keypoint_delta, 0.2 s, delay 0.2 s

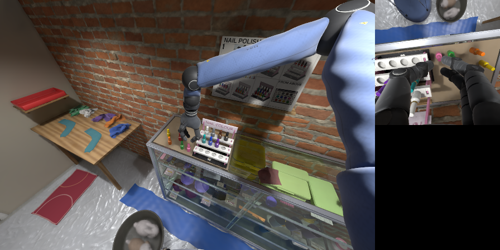R 11 531 505, -3 100 2, -82 -4 58, 16, tips 0 -20 176, 15 18 178, -15 18 178. Base. Head 0 40. Camera 1768, 0 65 76, 100 0 0

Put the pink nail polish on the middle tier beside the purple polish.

R495535501495501503502501498t500500500i500500500m500500500 B500500500 E501500
